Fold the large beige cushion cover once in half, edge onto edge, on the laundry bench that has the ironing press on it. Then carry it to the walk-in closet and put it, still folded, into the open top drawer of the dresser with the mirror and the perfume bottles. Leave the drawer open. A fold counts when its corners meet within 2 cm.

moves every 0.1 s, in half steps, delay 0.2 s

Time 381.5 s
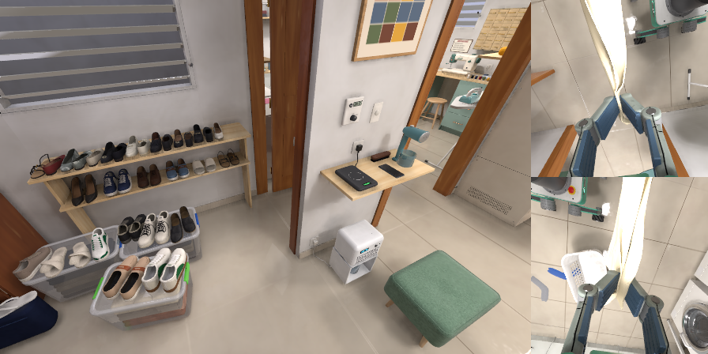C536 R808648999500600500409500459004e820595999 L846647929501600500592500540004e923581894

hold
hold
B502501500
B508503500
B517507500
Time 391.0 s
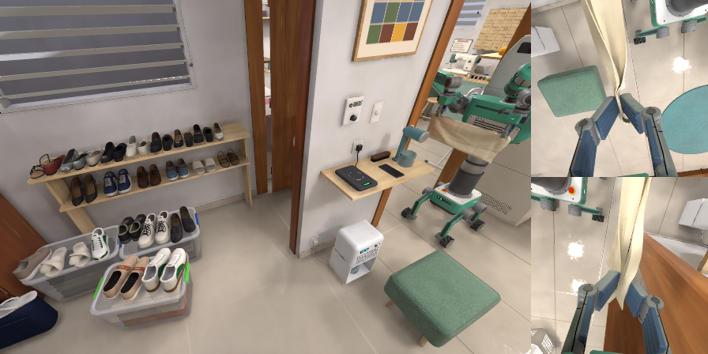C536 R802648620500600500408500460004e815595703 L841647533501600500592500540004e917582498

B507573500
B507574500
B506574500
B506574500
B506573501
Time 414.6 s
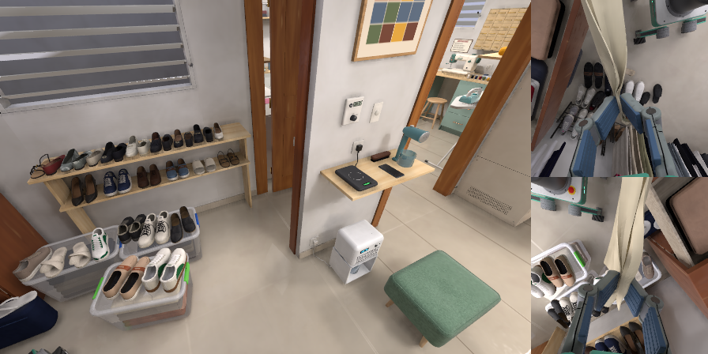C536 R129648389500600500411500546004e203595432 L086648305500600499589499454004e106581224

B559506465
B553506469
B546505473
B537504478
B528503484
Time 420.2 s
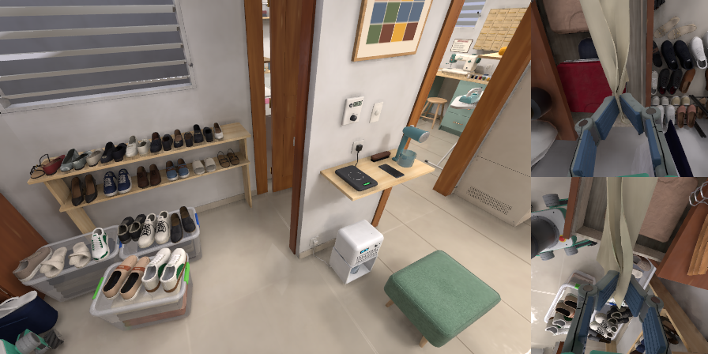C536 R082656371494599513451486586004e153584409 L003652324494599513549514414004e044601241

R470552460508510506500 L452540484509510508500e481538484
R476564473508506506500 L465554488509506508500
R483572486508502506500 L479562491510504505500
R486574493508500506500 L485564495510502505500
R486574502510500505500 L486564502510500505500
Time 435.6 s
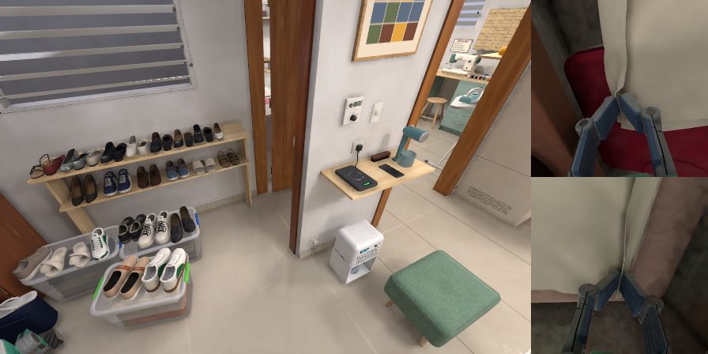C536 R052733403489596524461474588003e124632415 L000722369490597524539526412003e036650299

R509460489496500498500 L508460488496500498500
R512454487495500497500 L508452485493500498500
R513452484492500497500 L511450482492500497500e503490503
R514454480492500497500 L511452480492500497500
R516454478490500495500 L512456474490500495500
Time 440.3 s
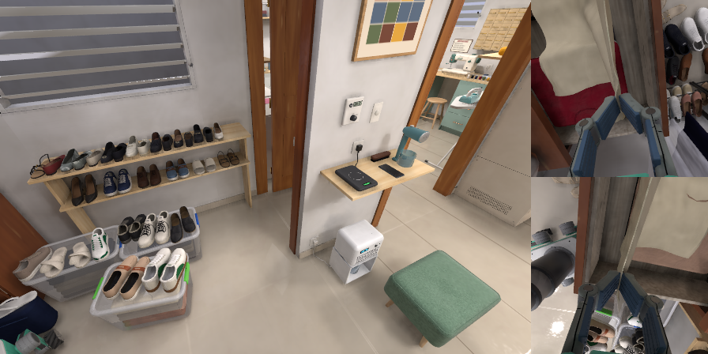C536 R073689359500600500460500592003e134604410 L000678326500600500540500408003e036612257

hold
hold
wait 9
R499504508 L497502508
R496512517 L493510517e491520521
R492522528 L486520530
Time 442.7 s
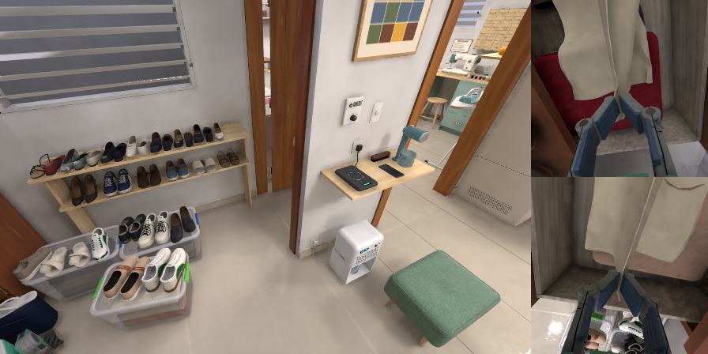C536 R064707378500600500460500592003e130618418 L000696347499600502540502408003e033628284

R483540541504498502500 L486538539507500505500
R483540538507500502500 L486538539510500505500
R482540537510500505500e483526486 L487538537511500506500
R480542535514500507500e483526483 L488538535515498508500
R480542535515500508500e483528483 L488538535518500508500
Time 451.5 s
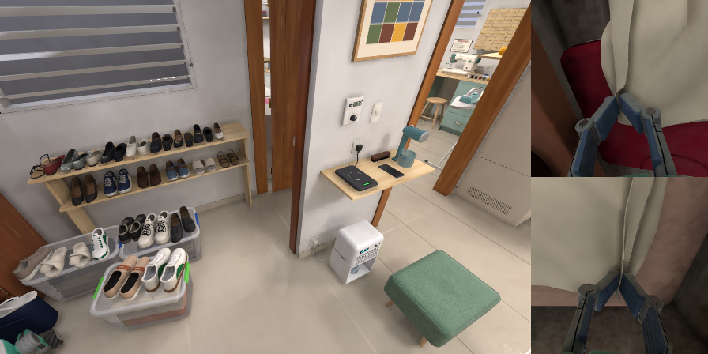C536 R051733398492598519461479590003e123633413 L000722368489596524539526412003e036652300

hold
hold
hold
hold
R504494502 L506492498
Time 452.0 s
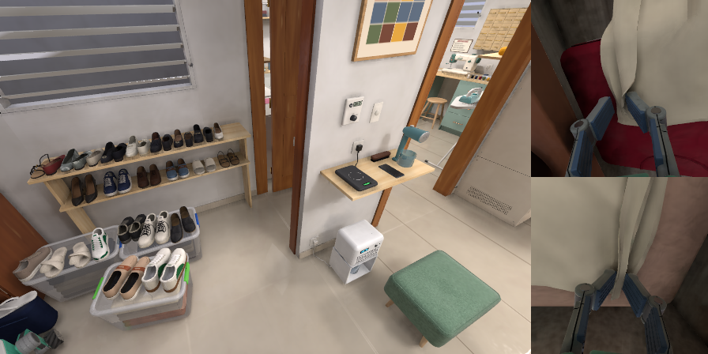C536 R051733398492598519461479590012e123633413 L000722368489596524539526412012e036652300

R502490506 L506488500
R501480507 L506480500
R501468502 L509466495
R505456496498500501503 L512452487500500497503
R508446488 L522442483502500493500e489468472
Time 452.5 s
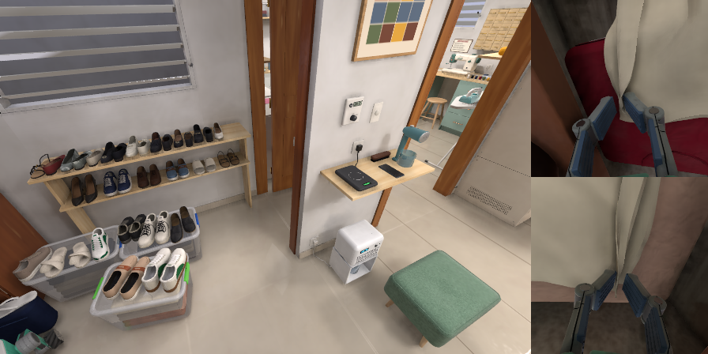C536 R051730399492598519461479590012e123631414 L000719368489596524538526412012e036649299

R511442485500498500508 L535438483504500489511e484466461
R514448485 L547440484504500483500
R514454485500500500513 L555446487504500478509
R513458484 L559450492507500475500
R514462483500500500507 L562452492508502472509
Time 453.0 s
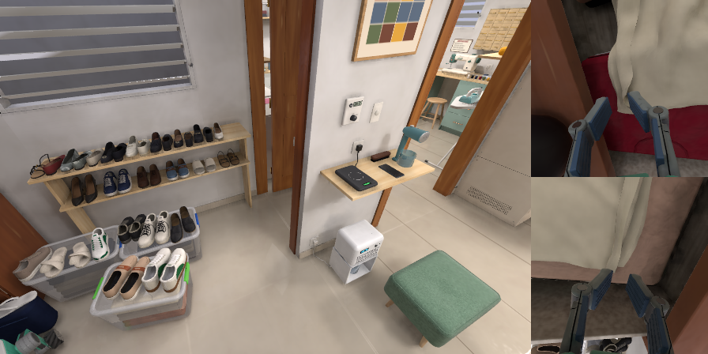C536 R053716395491598519460479589027e127621414 L000704365501596527542524412032e032637287

R516462481 L563454490508502472500
R515462484500500500505 L562454492507500475507
R514468485 L554458493506500476500
R511474488 L546464495506502479500
R509482492 L534476497503502485500
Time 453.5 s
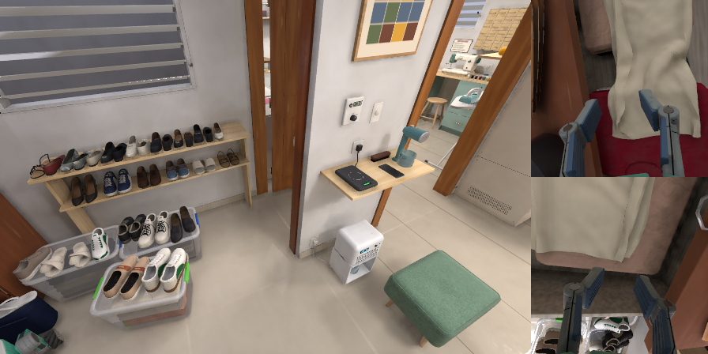C536 R056707391491598519460479589039e130614414 L000692363522591534547521414048e031631277

R506486498 L521484497502500490500
R504492499
R503496500500500500504 L504496499500500500505
L503498500500500500500
hold
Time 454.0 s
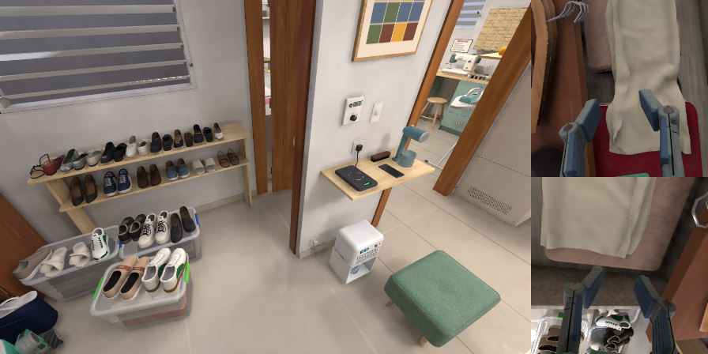C536 R057704389491598519460479589039e130612413 L000689362529589536548519414048e030631275

hold
R503498500500500500497
L503496500500500500497
hold
R503496500
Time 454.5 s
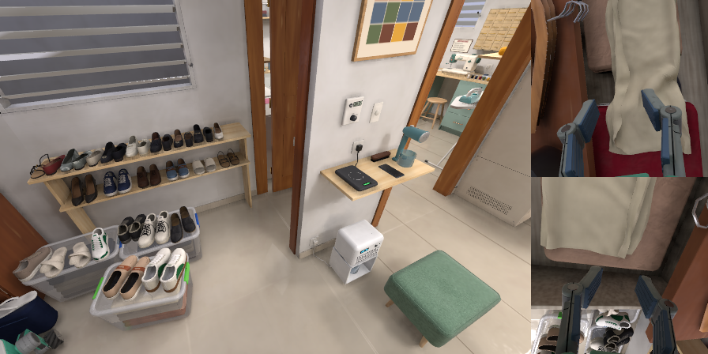C536 R057705390492598519460479589043e130613413 L000689362530589536548519414053e030631275

hold
hold
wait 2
L503498503
hold
hold
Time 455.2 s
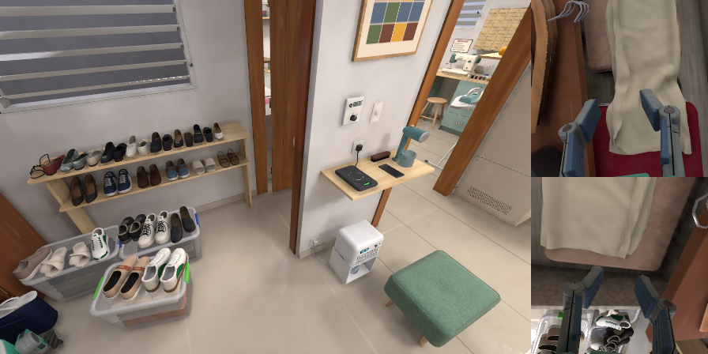C536 R057704390492598519460479589040e130613413 L000689362530588536548519414050e030631275

hold
L507508496500500506503e498510494
L513522494502498511495e494506478
L518536490503496516500e496502464
L521544487503496521493e496500461
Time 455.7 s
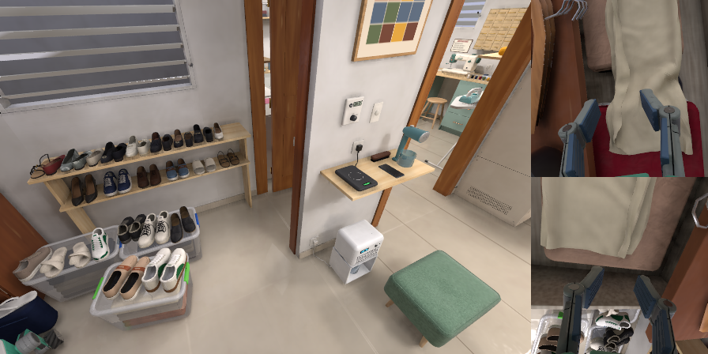C536 R057704390492598519460479589040e130613413 L000691362527589536547520414050e030631274

L524550488502496524500
L524550488504496523487
L522544489504498520500
L519536491503498519500
L515526493503498513500
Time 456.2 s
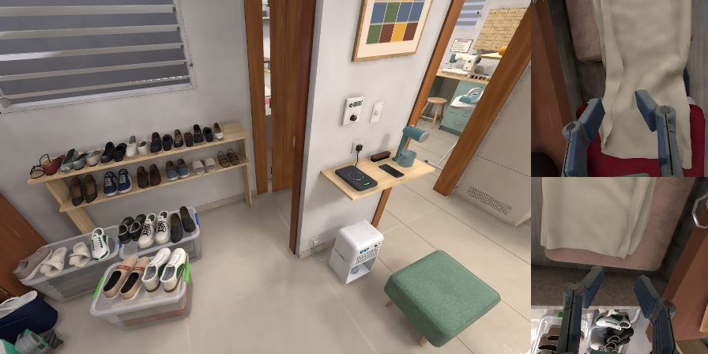C536 R057704390492598519460479589040e130613413 L001706359506592540545533417040e030629263

L510514496501500507500
L506504498500500503500
hold
hold
hold
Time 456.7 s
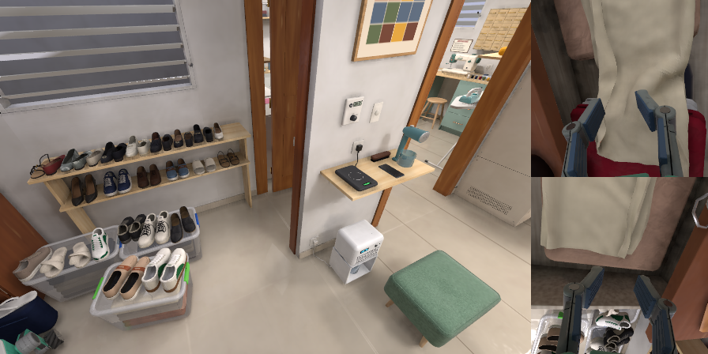C536 R057704390492598519460479589040e130613413 L003710358500591541543537418040e030627262

L512504505493500501500
L522512510486500502503
L532518515481502503500e505498551
L538522517476502502505e508498564
L544526517471502504500e513498576
L544526520471502504500
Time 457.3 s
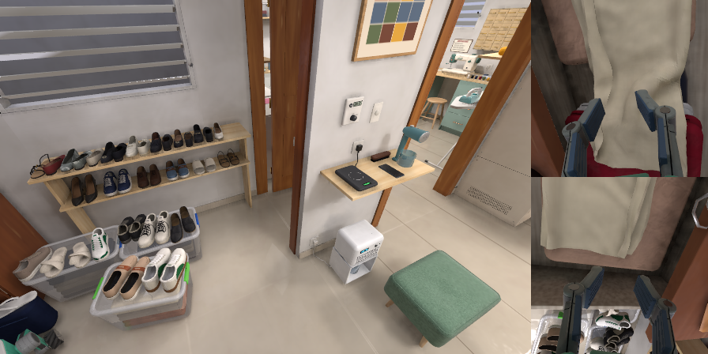C536 R057704390492598519460479589040e130613413 L008714360499595530542528414043e031626272

L541530517474502501500
L537534515477502501500
L530540514483502502500
L523540512490500501504
L517536507494500500500
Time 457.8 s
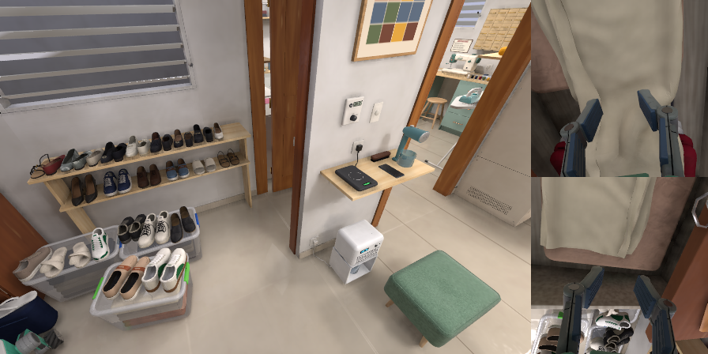C536 R057704390492598519460479589040e130613413 L018723365498600507540507409045e036627291

L510528505497500500500e500530518
L507520502e497528508
L505510503500500500500
L504502502500500500497
hold
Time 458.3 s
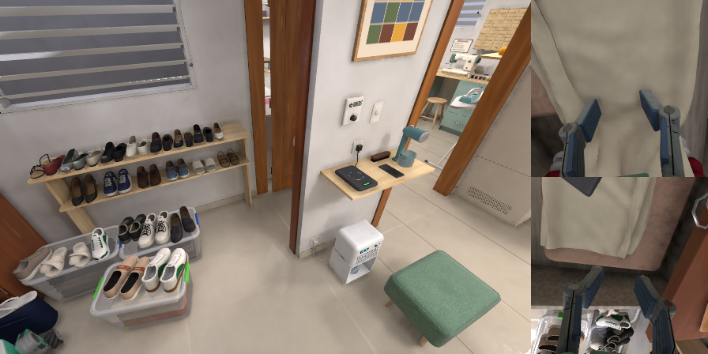C536 R057704390492598519460479589040e130613413 L021732367499600503540503408049e036632295

hold
hold
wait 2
L502498499
L502500499
L503500500
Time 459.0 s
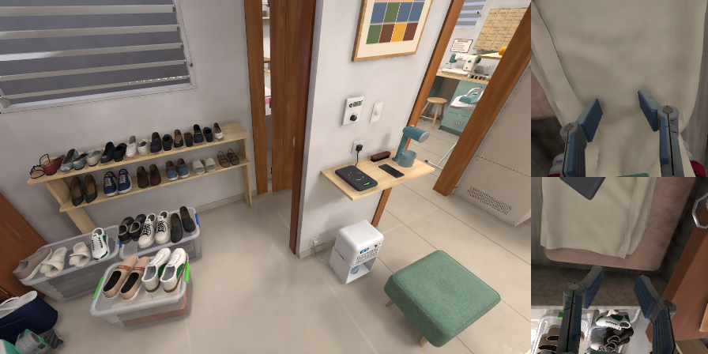C536 R057704390492598519460479589040e130613413 L021733367499600503540503408046e036632295

L503500500
hold
L503500500
hold
L503500500
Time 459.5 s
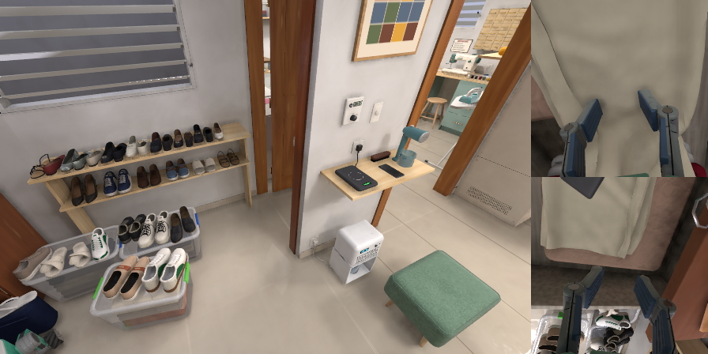C536 R057704390492598519460479589040e130613413 L021734367499600503540503408046e036633296

L503500503500500500511
L500500506
L498500510500500500520
L498500510
L498500510498500501526
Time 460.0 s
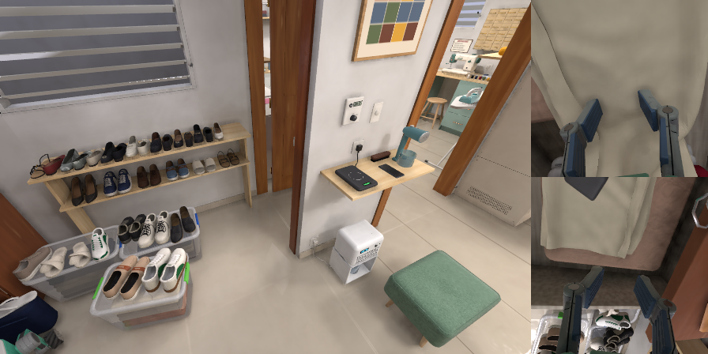C536 R057704390492598519460479589040e130613413 L021735368499600503540503408046e036634297

L498500510
L499500511500500500510
L499500511
L498502510501500502511
L498502510
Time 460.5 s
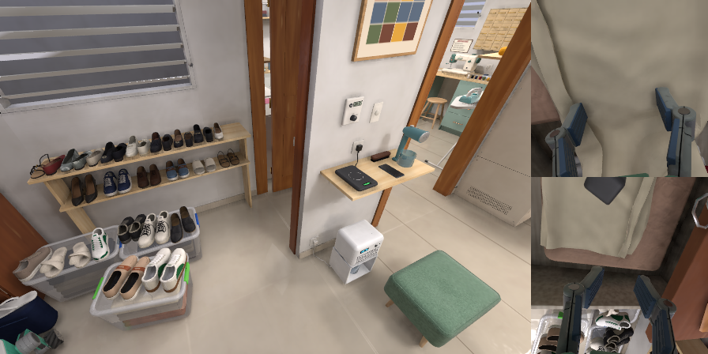C536 R057704390492598519460479589040e130613413 L020735371499600502540502408086e037636299

L498500510500500500510
L498502510
L498502510501500502510
L498500510
L499500508
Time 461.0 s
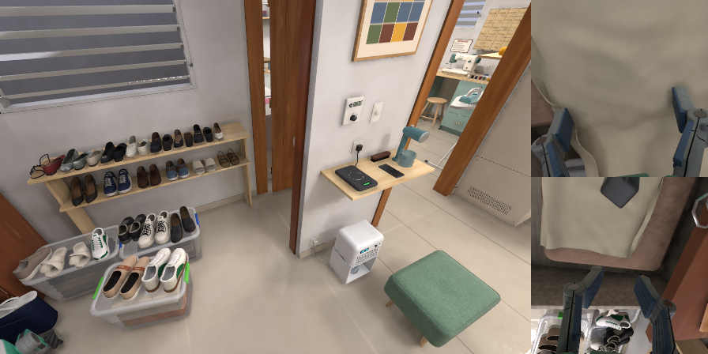C536 R057704390492598519460479589040e130613413 L018737374499600502540502408111e038639302

L501500504500500500500
hold
L503502500
hold
hold
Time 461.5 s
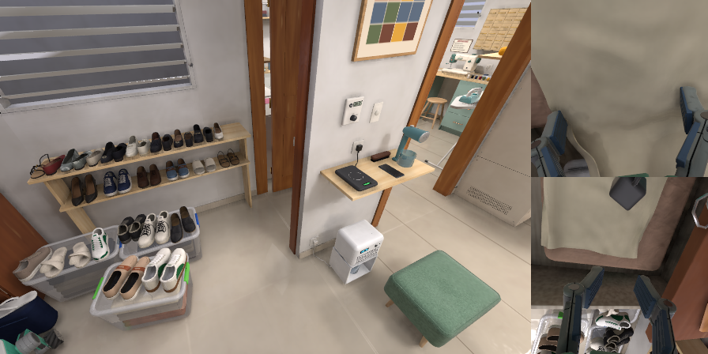C536 R057704390492598519460479589040e130613413 L018737375499600502540503408116e038640303

L503484497
L502470493501500502496
L498450489
L493436485503500500482
L480434480
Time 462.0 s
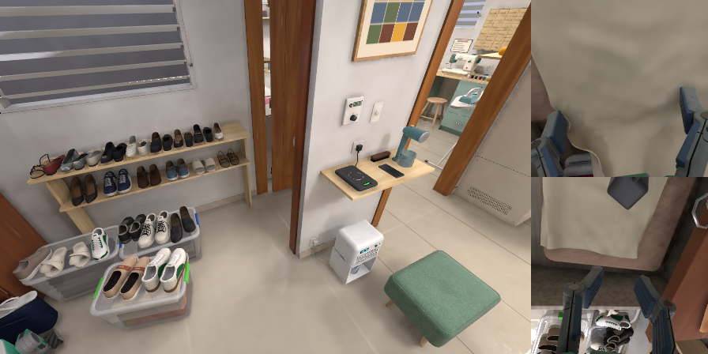C536 R057704390492598519460479589040e130613413 L017732374498600503540503408116e038635301

L469442476500500500476e489486469
L459448474
L454452474500500500480
L449458475
L447466475499500498484
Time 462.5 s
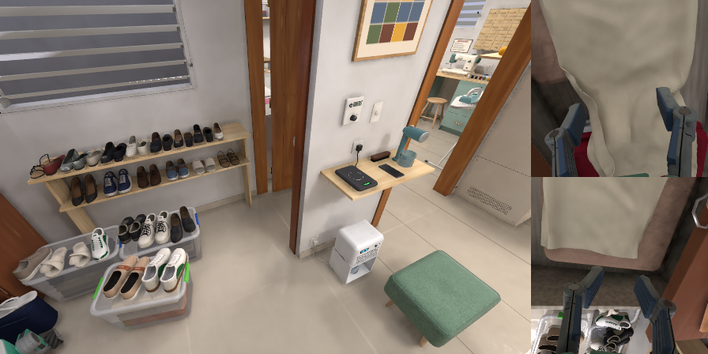C536 R057704390492598519460479589040e130613413 L009718368498600504540504408078e036629293

L441474474
L441484474498500501489
L446490478
L453492482498500501497
L468494488e497526505
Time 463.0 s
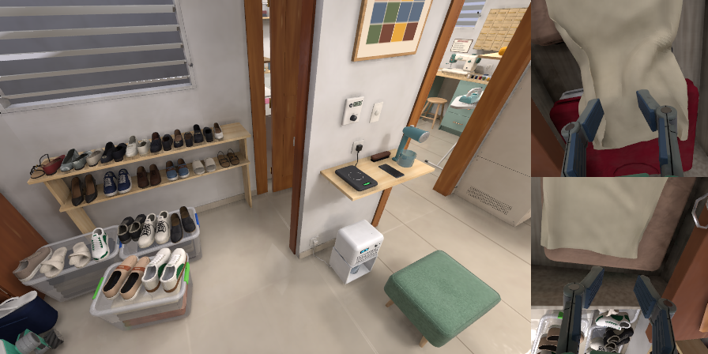C536 R057704390492598519460479589040e130613413 L000712360499600503540503408043e034630289

L482496492501500502500
L493496495
hold
hold
hold
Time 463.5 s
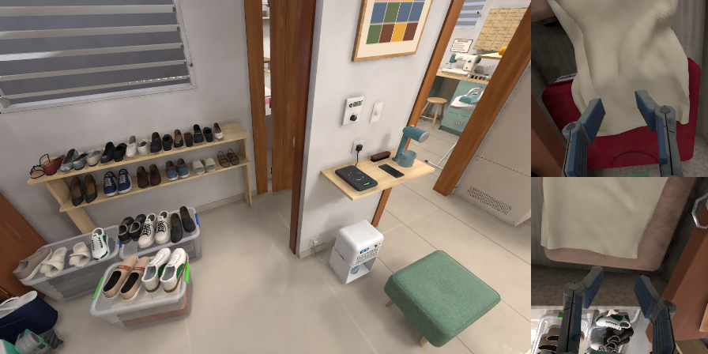C536 R057704389492598519460479589040e130613413 L000711358499600504540504408040e033633289

L500504500500500500503
L497514500500500500495
L496526498
L496530498498500501493
L496530498
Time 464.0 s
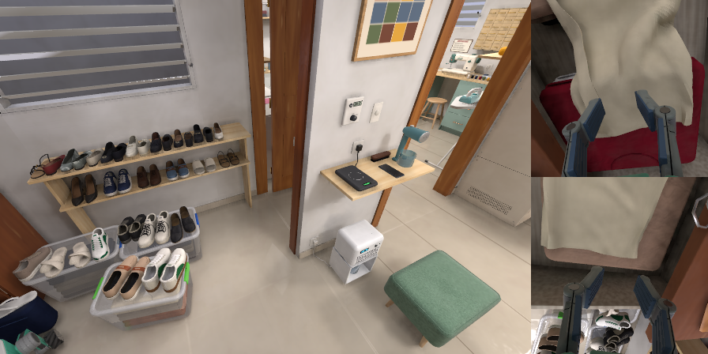C536 R057704390492598519460479589040e130613413 L000714359499600504540504408040e033634289

L496524498
L499516498
L500508500
hold
L503498500500498500503
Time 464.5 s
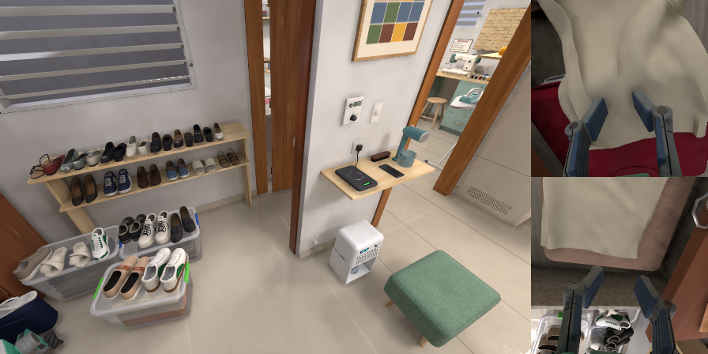C536 R057704390492598519460479589040e130613413 L000722358499600503540503408033e033639292

L503496500500498500503
L504496499500500500503
L504496499500500500503
L503496497500500500496
hold
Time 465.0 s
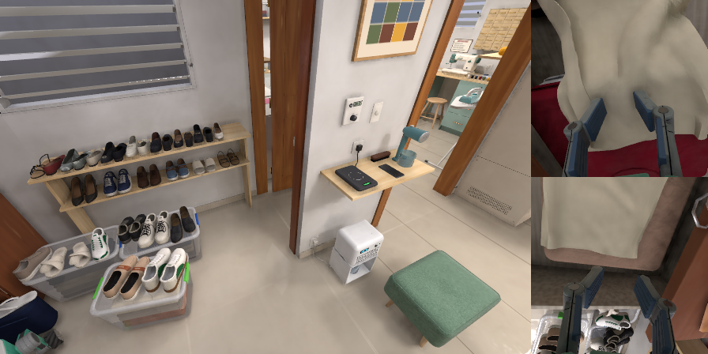C536 R057704390492598519460479589040e130613413 L000722358499600503540503409036e033640292

L503496500
L503496500500500500506
hold
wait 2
L504494499
hold
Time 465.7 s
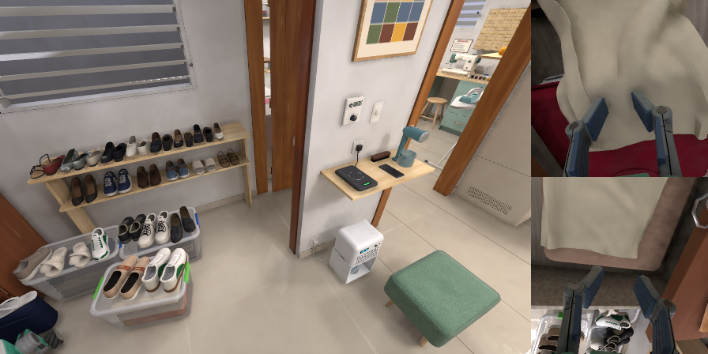C536 R057704390492598519460479589040e130613413 L000722358499600503540503409032e033640292

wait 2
L504498499
L504500499
L503502500
L503500500
L504498499
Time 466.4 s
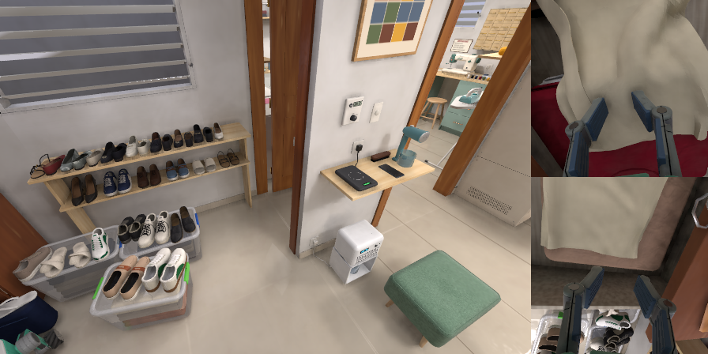C536 R057704390492598519460479589040e130613413 L000722358499600503540503409032e033640292

L504498499
L502500499
L503500500
L503500503501500502510
L502500506
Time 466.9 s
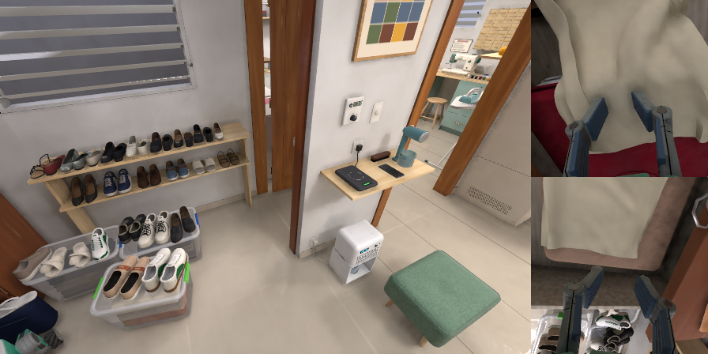C536 R057704390492598519460479589040e130613413 L000724358499600503540503409032e033641292

L501500507498500501519
L498500510
L498500510500500500527
L499502508
L499502508500500500510
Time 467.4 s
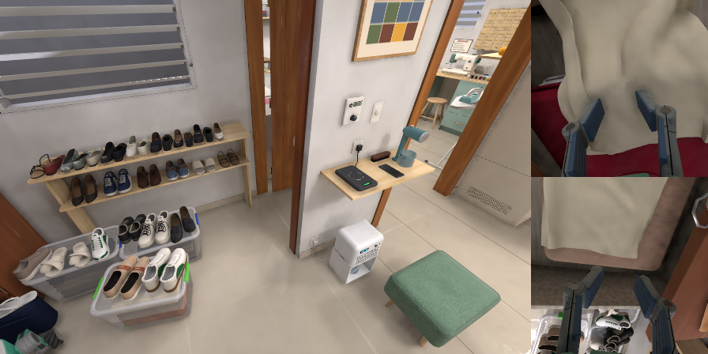C536 R057704390492598519460479589040e130613413 L000724360499600503540503409057e034643296

L499502511
L499502511501500502510
L498502510
L500502506
L503502503501500502497
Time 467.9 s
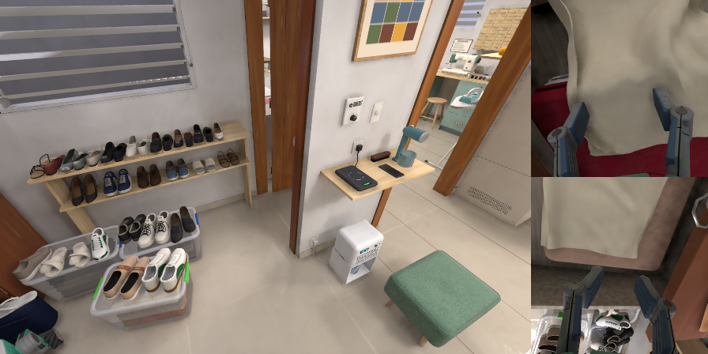C536 R057704390492598519460479589040e130613413 L000725363499600503540503409081e036646300

hold
L503502500501500502508
hold
hold
hold
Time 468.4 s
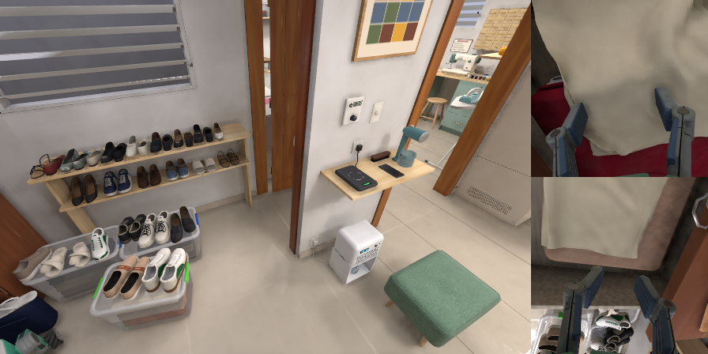C536 R057704389492598519460479589040e130613413 L000725363499600502540503409079e036647300

hold
hold
hold
L503486497
L502474496504500502497
L498456491507500502496
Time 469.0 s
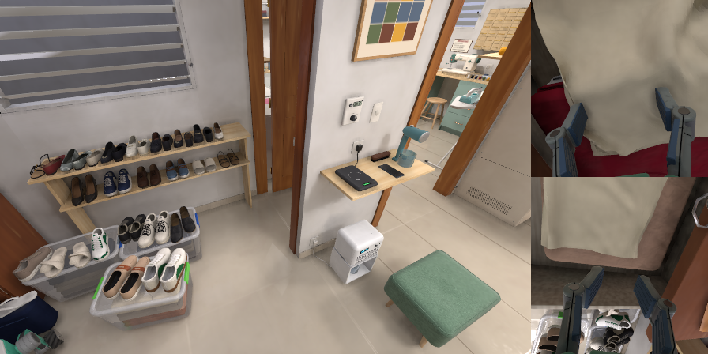C536 R057704390492598519460479589040e130613413 L000725363499600502540503408080e036647301

L492442488508500503490
L480438483508500503500
L470446481508500503500
L463452482508500503497
L462456480508500503492
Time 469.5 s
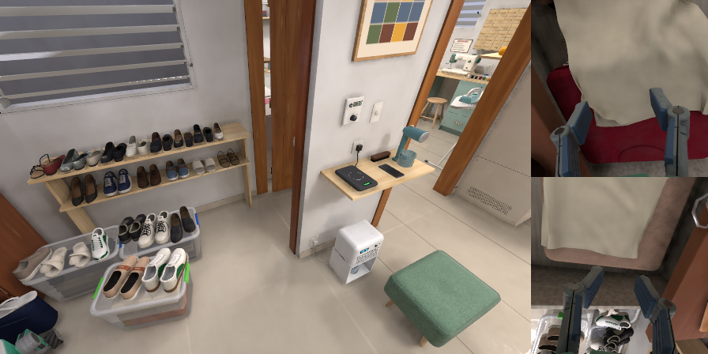C536 R057704390492598519460479589040e130613413 L000711360496599510540511409069e034637292

L465460480507500505500
L470466484505500503500
L480474489504500502500
L491484492
L499490496501500502500
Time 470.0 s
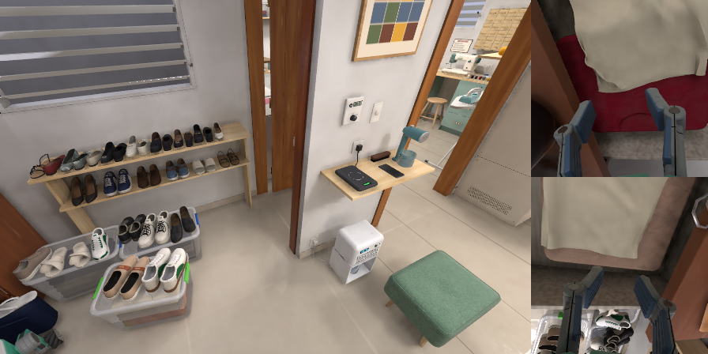C536 R057704390492598519460479589040e130613413 L000702356493599516540517410061e033636290

L504494499501500502503
L506496500500500500503
L504496499500500500503
L504496499500500500503
L504496499498500501497
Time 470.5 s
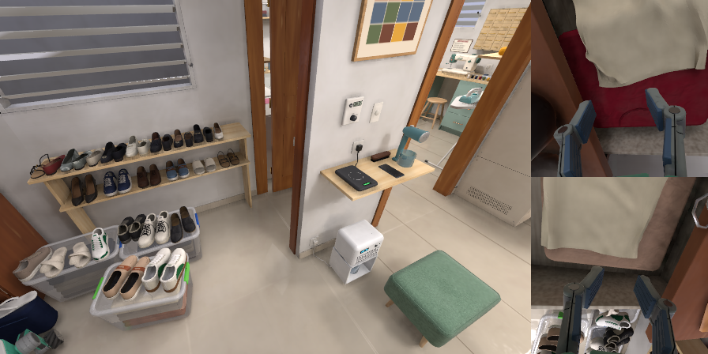C536 R057704390492598519460479589040e130613413 L000702355493598516540518410061e033636290

hold
hold
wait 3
L507496499
hold
hold
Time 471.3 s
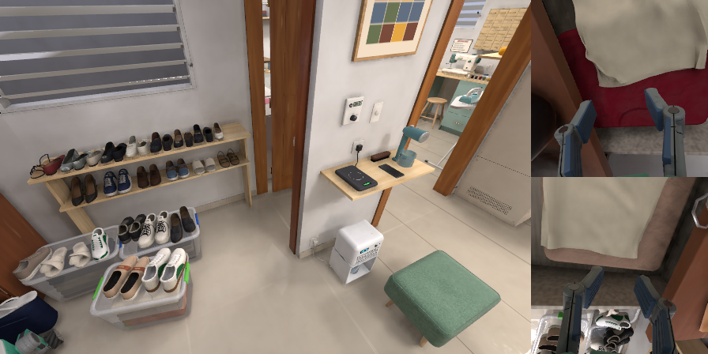C536 R057704390492598519460479589040e130613413 L000702355493598516539517410060e033636290

hold
L503500497497498505500
L503506497492496509504
L502514499486494515500
L503520500480492520500e509510529
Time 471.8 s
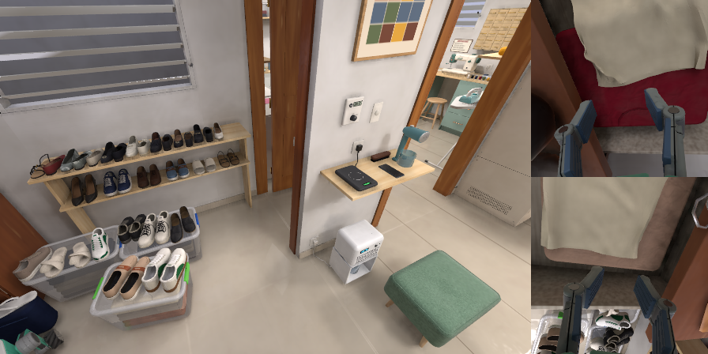C536 R057704390492598519460479589040e130613413 L000703355489599513540516410060e033635290

L503522500479492521500
L502522499479492521503
L502524499479492521500
L500528500479492521500
L501534502482492519500
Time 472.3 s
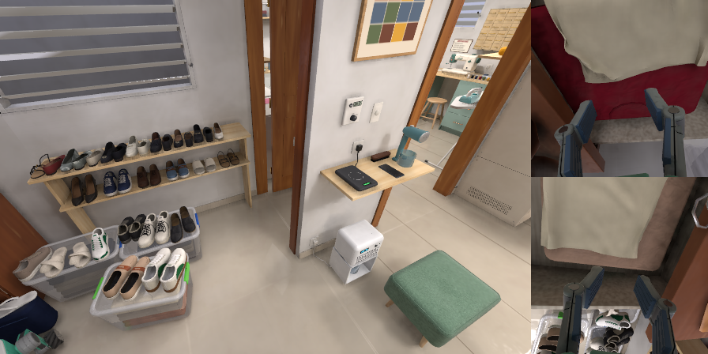C536 R057704390492598519460479589040e130613413 L000710355471595493545507411064e036635298

L503538503486494515500
L504534502
L504528502497500503500
L504518502
L507510502
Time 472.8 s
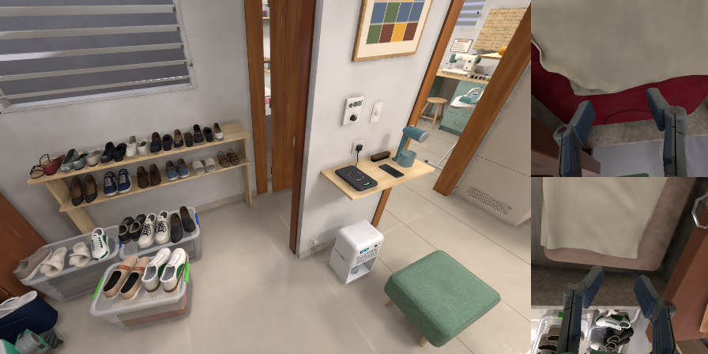C536 R057704390492598519460479589040e130613413 L000720356462591481548502412063e040643306

hold
hold
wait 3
L503498497
L503500497
L504500499
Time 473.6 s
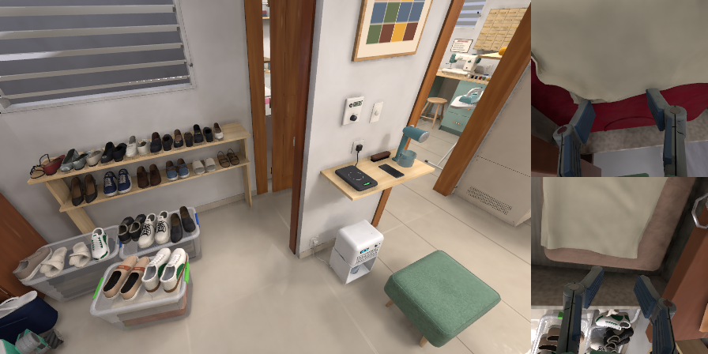C536 R057704390492598519460479589040e130613413 L000722356462591481548502412063e040644307

hold
L504498499
L504500499
L504500499
L504500499500498500505
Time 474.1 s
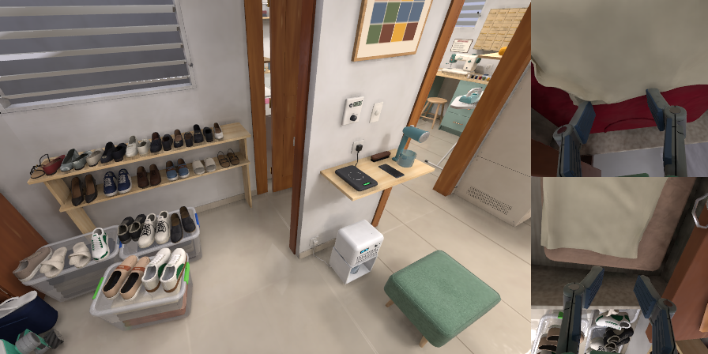C536 R057704390492598519460479589040e130613413 L000723356462591481548502412063e040645307

L502500499500494500500
L500500500500492500510
L498500501500492500500
L501500502500492500500
L503500500501494502500
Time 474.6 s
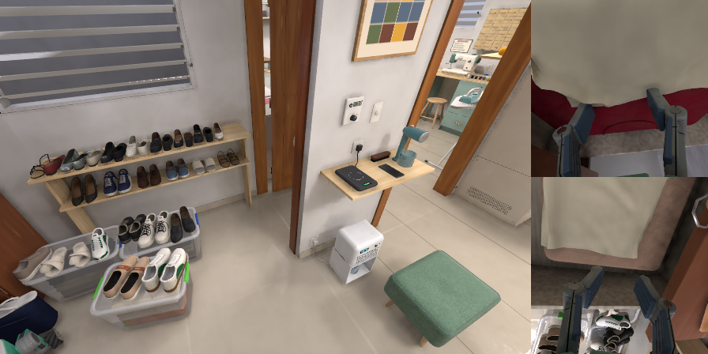C536 R057704390492598519460479589040e130613413 L000724357464591479552501414073e042650310

hold
L506502498
hold
hold
R504492499500500500504 L507488496
R507486496500500500514 L508472493500500500503
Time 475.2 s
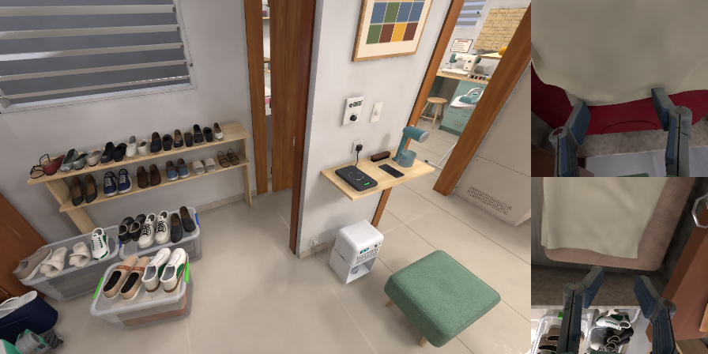C536 R057704390492598519460479589040e130613413 L000724357464591478555501416073e042653311

R512480492 L509452489504502499500
R516476491500500500529 L515438487507504496513
R518472490 L517432483513508491500
R516472488498502501523 L518436484518510484510
R516474488 L518440484521512482500
